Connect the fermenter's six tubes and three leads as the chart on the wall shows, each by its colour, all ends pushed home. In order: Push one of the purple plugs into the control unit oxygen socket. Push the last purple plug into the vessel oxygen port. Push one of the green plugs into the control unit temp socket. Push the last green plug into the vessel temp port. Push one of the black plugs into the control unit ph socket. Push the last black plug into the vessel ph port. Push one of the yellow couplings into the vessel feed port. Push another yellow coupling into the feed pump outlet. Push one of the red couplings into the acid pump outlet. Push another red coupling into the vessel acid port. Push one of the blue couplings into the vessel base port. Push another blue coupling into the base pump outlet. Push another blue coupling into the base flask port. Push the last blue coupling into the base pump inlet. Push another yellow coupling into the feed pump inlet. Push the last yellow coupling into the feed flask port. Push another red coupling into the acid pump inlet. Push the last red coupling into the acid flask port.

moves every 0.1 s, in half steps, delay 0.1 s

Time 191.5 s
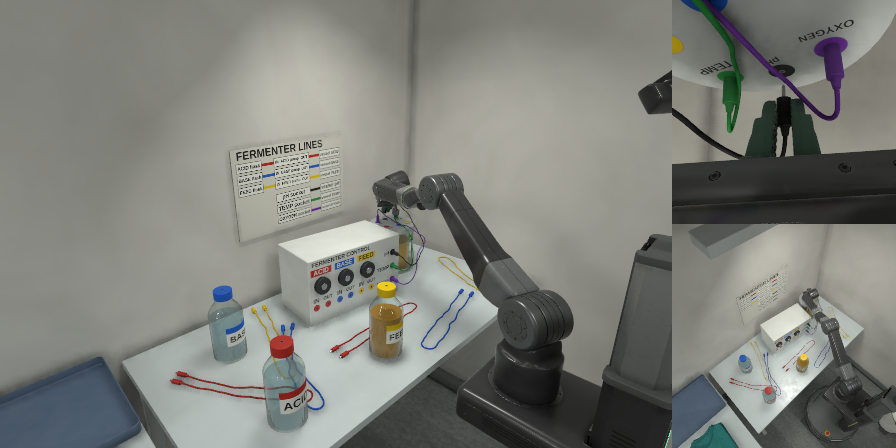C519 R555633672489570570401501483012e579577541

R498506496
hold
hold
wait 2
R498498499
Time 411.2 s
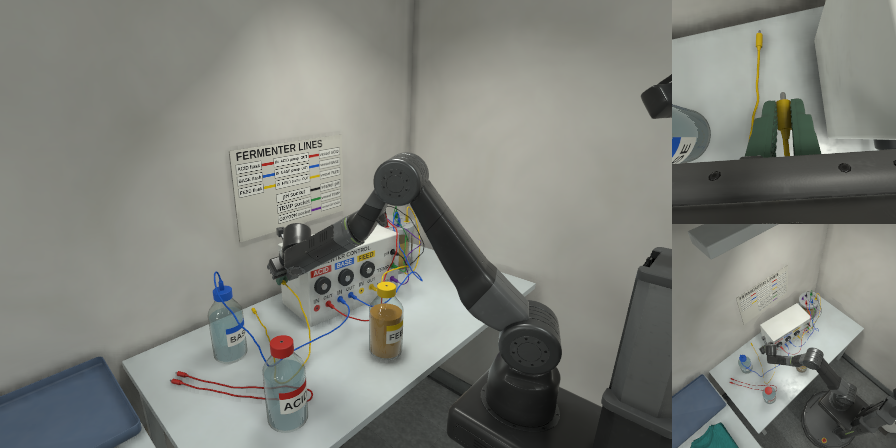C519 R461644537469581550583497556012e545543465

R581466462485494502500
R586470472485494502500
R591474484486496504500
R592486501486498507500
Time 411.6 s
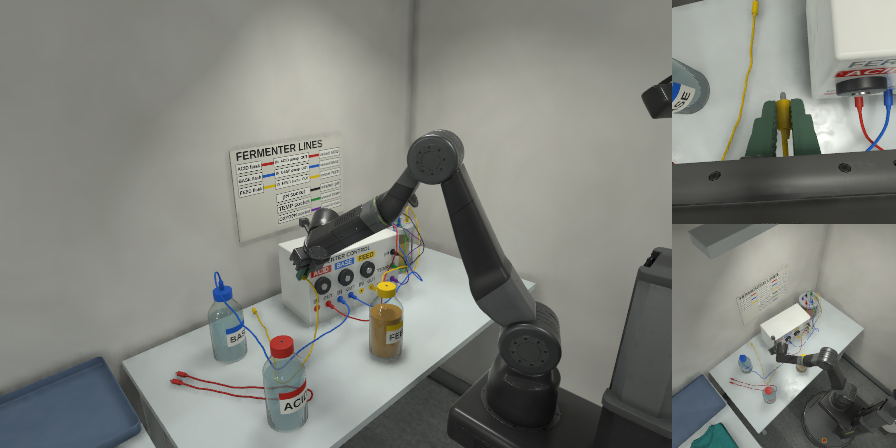C519 R479636530465585539580505560012e561533461

R592496520488498508500
R589504533489500509500
R586508538491500511500
R582518546495502512500
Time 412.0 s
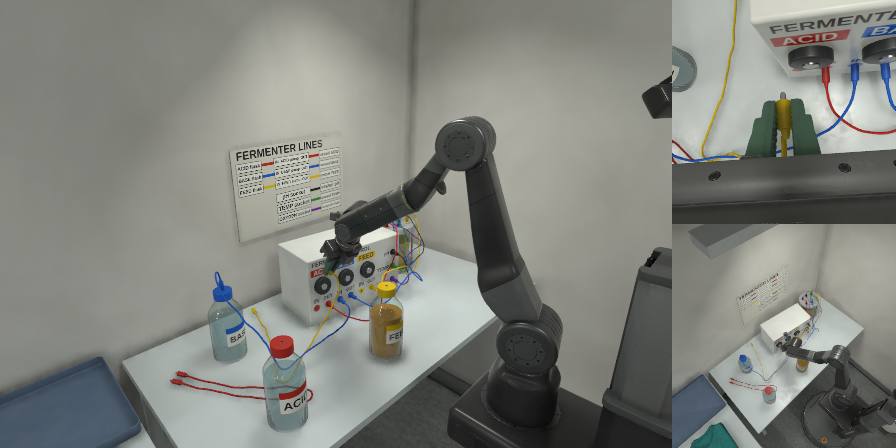C519 R499636535458585531578516560012e573529463

R574526552498504511500
R566536555501504511500
R560542556504504514500
R556550555507506514500
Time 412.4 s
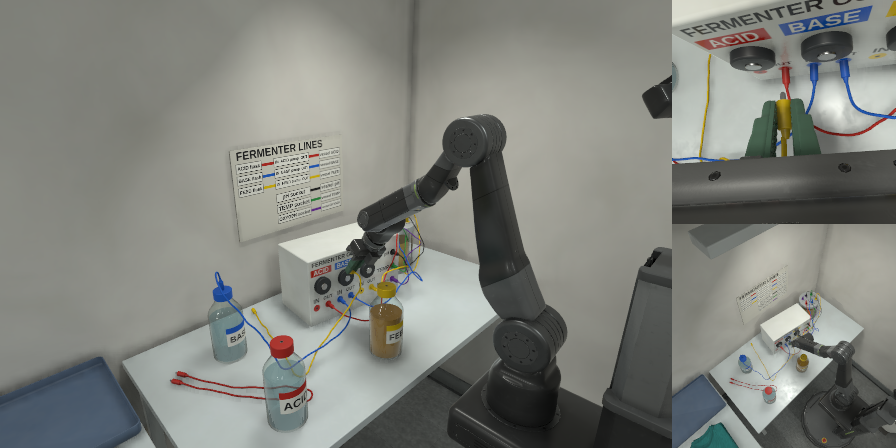C519 R514643547451581532578524558012e576531472

R553558552507506514500
R551566545506506511500
R545572540506506511500
R533578532508504509500
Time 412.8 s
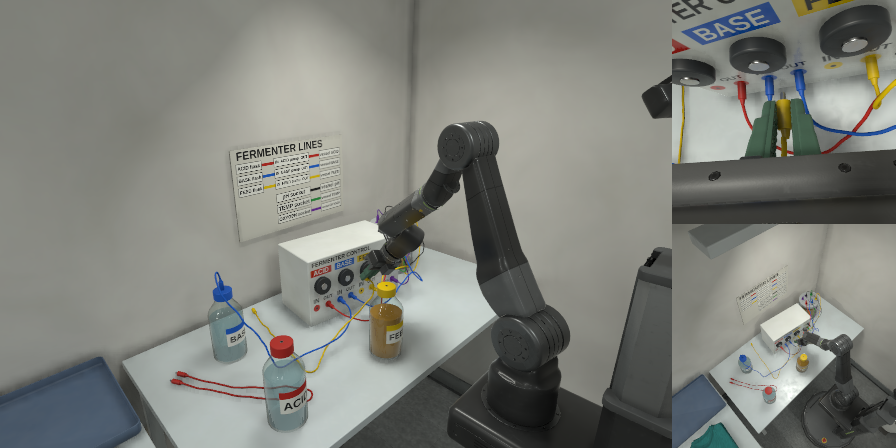C519 R526657558445574538578529555012e577537488

R524576527506502508500
R514562520506500505500
R507544514503500503500
R500528506502500501500
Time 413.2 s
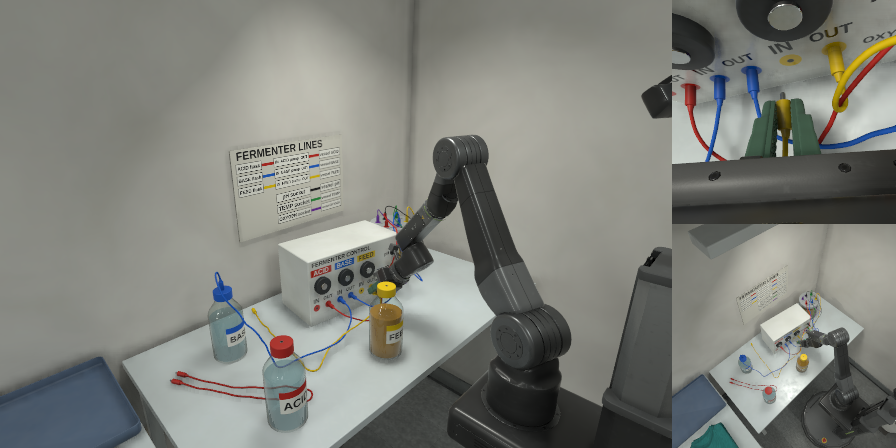C519 R530673564442570542578531555012e579546503

R499516502
R500506500
hold
hold
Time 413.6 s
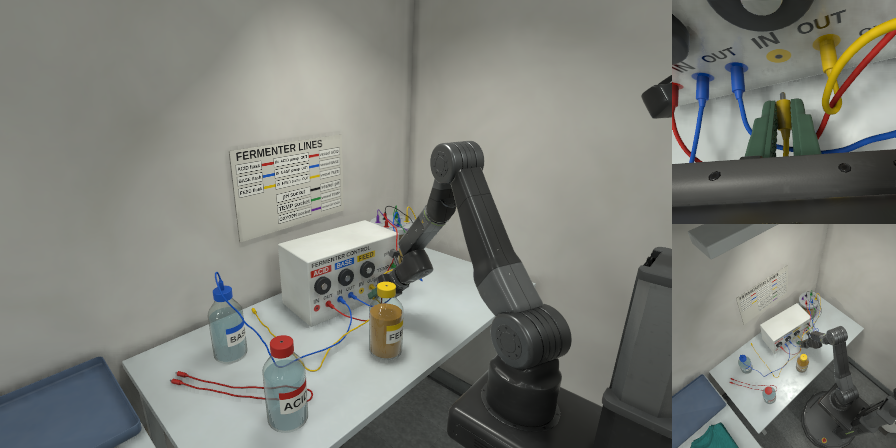C519 R530676565442570542578531555012e578548505

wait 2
R498498499
hold
R495498506
R488496514
R485496517
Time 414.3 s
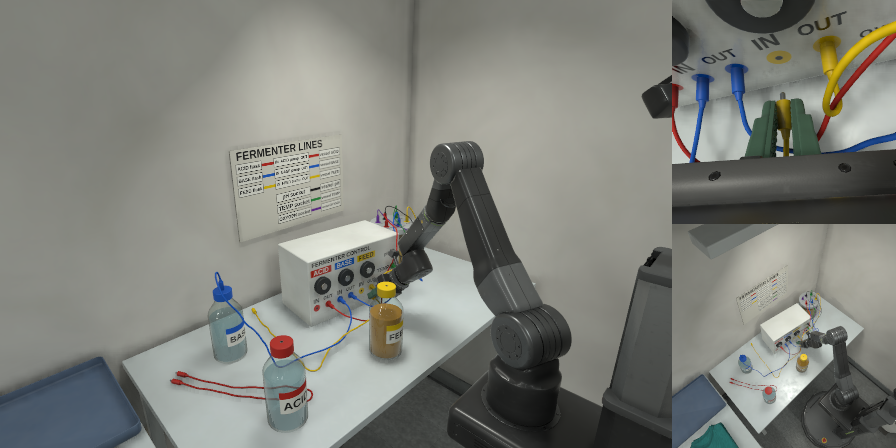C519 R529676566442569542577531555012e577549505

R487496515
R487498515
R485498517
R491498511
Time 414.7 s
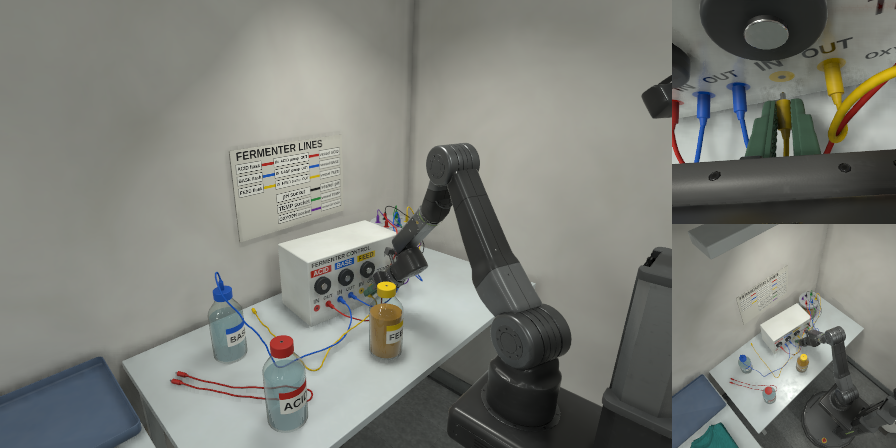C519 R526676570442570542577531555012e575550506

hold
R501498498
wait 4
R500498497
R498500496
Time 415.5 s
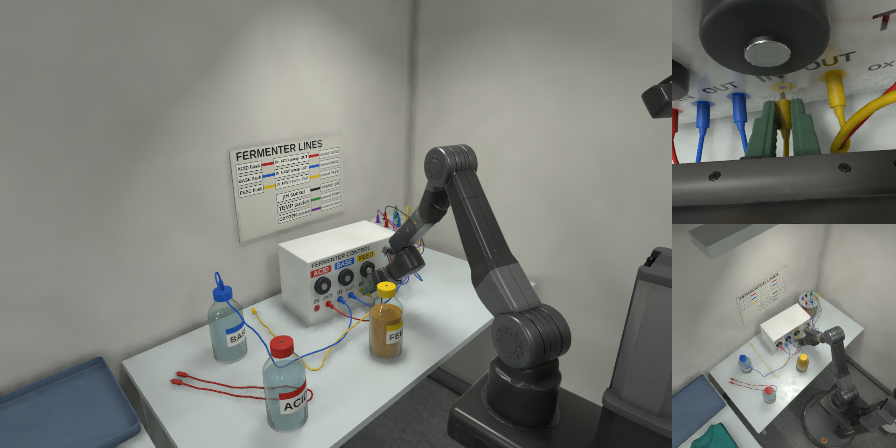C519 R525676571442570542578531555012e575550506

hold
hold
hold
R501496498
R503496500
